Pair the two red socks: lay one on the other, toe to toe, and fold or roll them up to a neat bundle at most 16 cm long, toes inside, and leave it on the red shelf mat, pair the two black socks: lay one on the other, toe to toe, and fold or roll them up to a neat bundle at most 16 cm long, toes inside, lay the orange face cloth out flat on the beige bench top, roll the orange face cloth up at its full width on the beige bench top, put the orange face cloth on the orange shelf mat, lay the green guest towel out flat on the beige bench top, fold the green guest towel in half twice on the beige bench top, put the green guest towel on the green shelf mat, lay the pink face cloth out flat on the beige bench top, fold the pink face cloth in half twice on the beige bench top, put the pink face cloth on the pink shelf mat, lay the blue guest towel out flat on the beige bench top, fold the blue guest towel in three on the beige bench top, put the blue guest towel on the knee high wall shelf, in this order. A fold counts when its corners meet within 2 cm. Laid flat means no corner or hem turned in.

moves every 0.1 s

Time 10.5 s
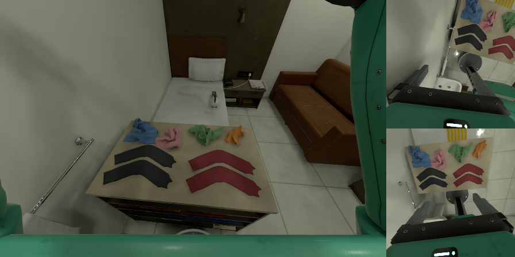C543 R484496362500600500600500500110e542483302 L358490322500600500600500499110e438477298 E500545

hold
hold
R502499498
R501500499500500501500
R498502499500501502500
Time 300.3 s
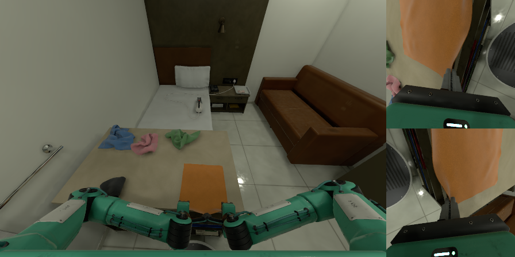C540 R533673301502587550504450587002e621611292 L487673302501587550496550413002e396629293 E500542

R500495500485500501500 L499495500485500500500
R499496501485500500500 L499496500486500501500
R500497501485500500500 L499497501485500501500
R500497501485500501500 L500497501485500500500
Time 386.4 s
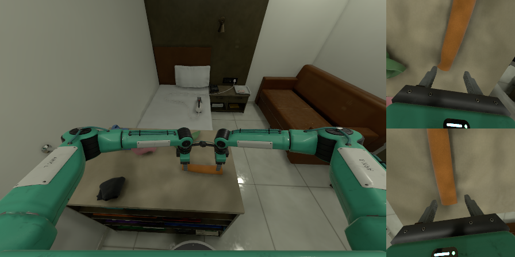C540 R532663357500600500504500600070e611576318 L487659355499600500502500400068e401583326 E500542

R491498497 L478478478500489500494
R492498498 L478479478500488500500
R493498498500500500503 L478478478500488500500
R493498498 L478478479499489500500
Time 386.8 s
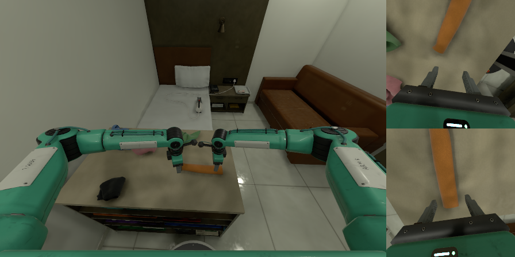C540 R529663356500600500504500600072e609576320 L476649345500600500522500402062e389579322 E500542

R492498498 L478478478499489500500
R489500498 L476477475500488500500
R486501499 L475475473500488500503
R484501499 L474474473499489500500e473485484
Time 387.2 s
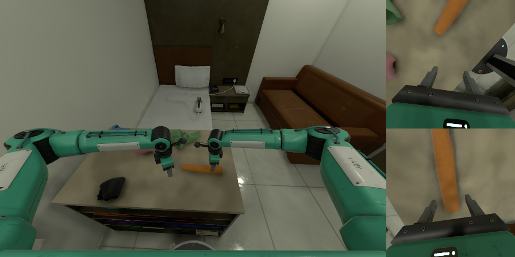C540 R524663356500600499504500600072e605577321 L466639334500600500539500408065e377575315 E500542

R485501499 L474474473499489500495
R485502500e486502506 L474474473500489501500
R485501500e485501506 L474474472500488501500
R485501499e485502506 L474474472499488500500
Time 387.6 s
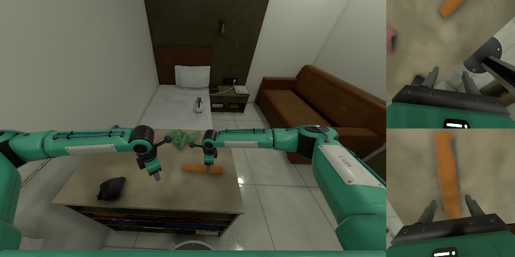C540 R517664356500600499504501600072e600578324 L454628323500600500554500416060e365568307 E500542

R485502499 L473475472499489500500
R485501499 L473475473499489500500
R486502499 L476476476500489500500
R492507499 L485485484
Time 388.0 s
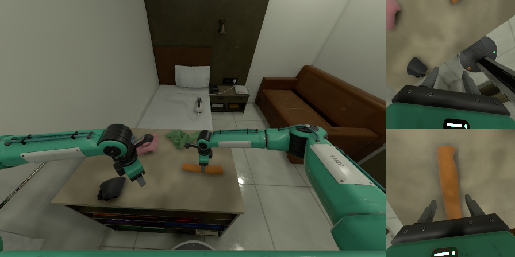C540 R511665357500600500504500600072e594580326 L443618313500600500567500426060e354563294 E500542

R498514499 L496494494499498501500
R501517500
R502518500
R501517499
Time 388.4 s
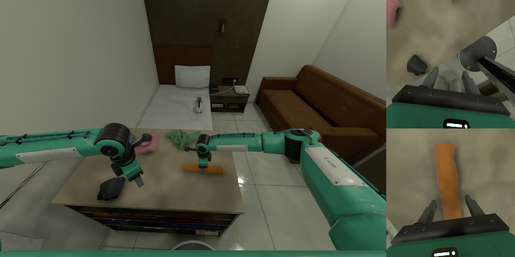C540 R511673357500600499504501600072e592584325 L443617312500600499567499426060e353562293 E500542

R500515498 L500499498
R500509498
hold
hold
hold
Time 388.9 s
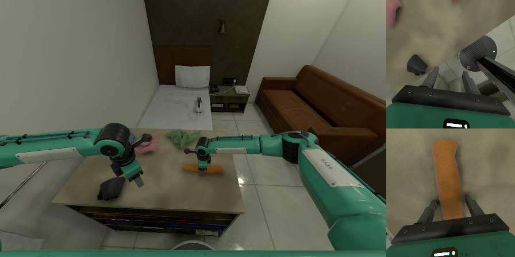C540 R511676356500600500504500600072e591587325 L443617312500600499567499426060e353562293 E500542

hold
hold
R501499499
R502499499 L502499499
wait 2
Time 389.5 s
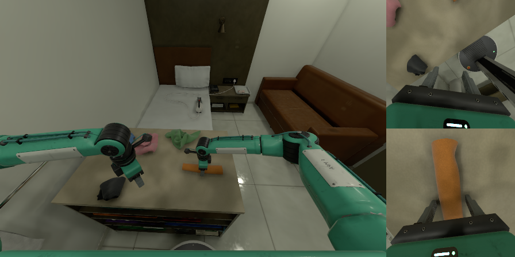C540 R511676356500600500504500600072e591586325 L443617312500600499567499426060e353562293 E500542

hold
R501499499500500500492
hold
hold
hold
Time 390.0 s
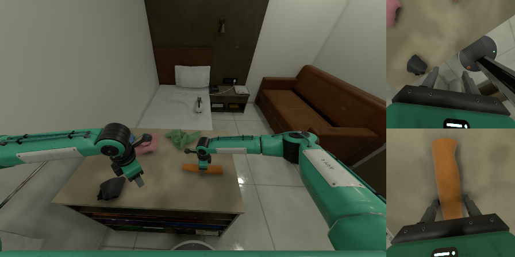C540 R511676356500600499504501600064e592586325 L443617312500600499567499426060e353562293 E500542

R500499499500500500492
hold
hold
hold
R501499499500500501492
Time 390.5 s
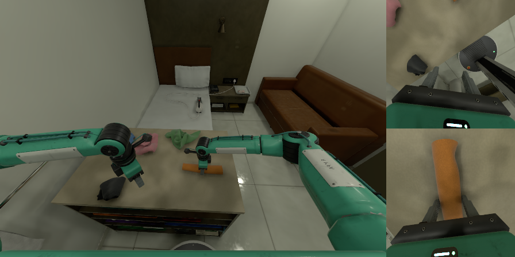C540 R511676356500600499504501600056e591586325 L443617312500600499567499426060e353562293 E500542

hold
hold
hold
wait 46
R501499499500500500490
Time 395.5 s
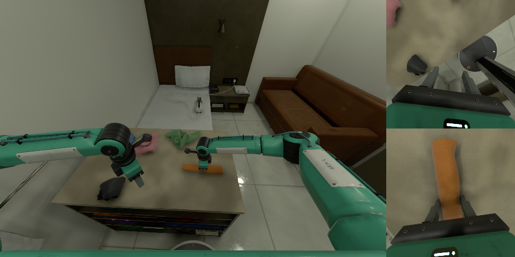C540 R511676356499600499504501600048e592587325 L443617312500600499567499426060e353562293 E500542

R501499499500500500490
R501499499500500500490
hold
R500499500501500500493
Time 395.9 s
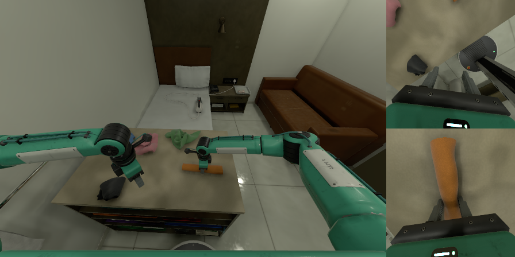C540 R511676356500600499504501600037e592586325 L443617312500600499567499426060e353562293 E500542

hold
R501500499500500500500
hold
R501499499500500500491
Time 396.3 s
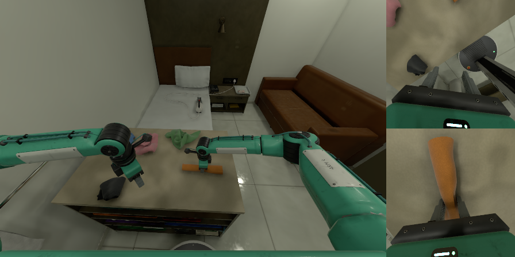C540 R511676357500600500504501600022e592587325 L443617312500600499567499426060e353562293 E500542

hold
hold
hold
R500499499500500500492
hold
